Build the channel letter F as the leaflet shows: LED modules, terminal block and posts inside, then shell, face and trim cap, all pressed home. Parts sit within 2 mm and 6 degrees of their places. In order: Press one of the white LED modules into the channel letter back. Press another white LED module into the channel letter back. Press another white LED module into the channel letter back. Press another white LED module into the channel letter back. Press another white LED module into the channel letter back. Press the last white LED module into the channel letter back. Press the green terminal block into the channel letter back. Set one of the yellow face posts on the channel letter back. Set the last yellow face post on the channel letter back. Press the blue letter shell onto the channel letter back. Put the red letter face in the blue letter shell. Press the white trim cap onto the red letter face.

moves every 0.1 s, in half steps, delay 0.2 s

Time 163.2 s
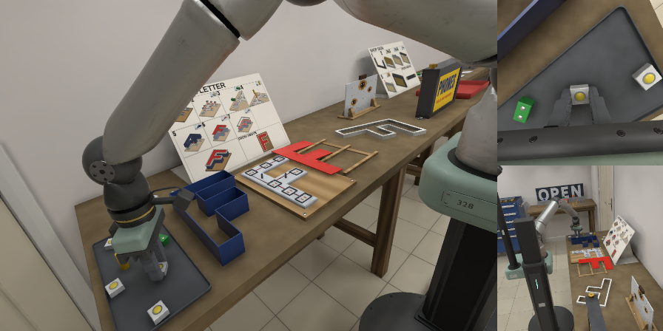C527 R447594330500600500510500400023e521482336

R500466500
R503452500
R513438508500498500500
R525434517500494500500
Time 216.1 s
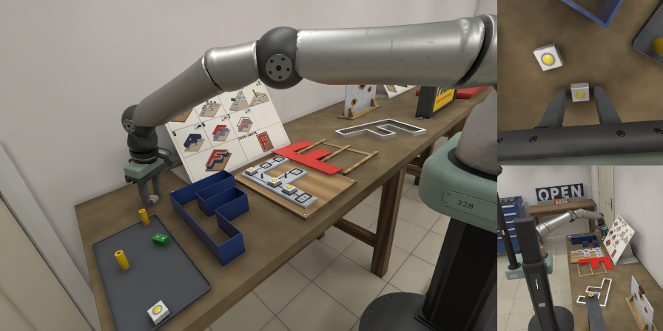C527 R420593395480598507466500406038e514511365

hold
hold
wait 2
R500490500
R500480500
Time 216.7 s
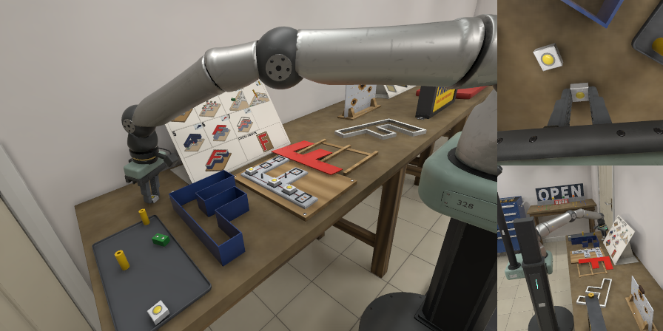C527 R420593395480598507466500406023e514511365

R500466500
R502456499
R507440500500502500500
R519434499500506500500
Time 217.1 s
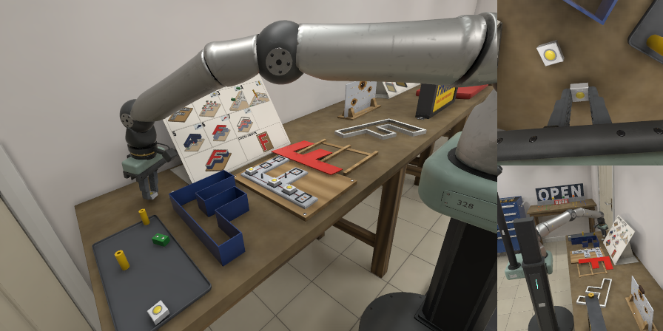C527 R420589395480598507466500406023e515508365

R546444496500510500500
R572464494500514500500
R587480494500516500500
R591494496500516497500
